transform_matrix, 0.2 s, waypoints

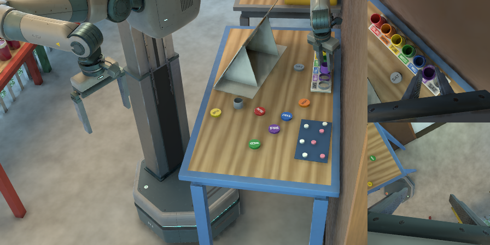R 410 -532 459, 0 0 -100, 0 -100 0, 128. L 469 486 80, 2 24 -97, 100 -8 0, 39. Base. Camera 1394 -998 1356, -59 44 -67, 67 73 -11
right matrix: 1.000 0.000 -0.002 0.410 0.000 -1.000 0.001 -0.532 -0.002 -0.001 -1.000 0.459; gripper: 0.128
left matrix: 0.074 0.997 0.020 0.469 0.969 -0.077 0.236 0.486 0.237 0.002 -0.972 0.080; gripper: 0.039
base: 0.000 0.000 0.000

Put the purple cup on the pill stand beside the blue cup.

left matrix: 0.072 0.997 0.022 0.470 0.967 -0.075 0.244 0.485 0.245 0.004 -0.969 0.072; gripper: 0.030
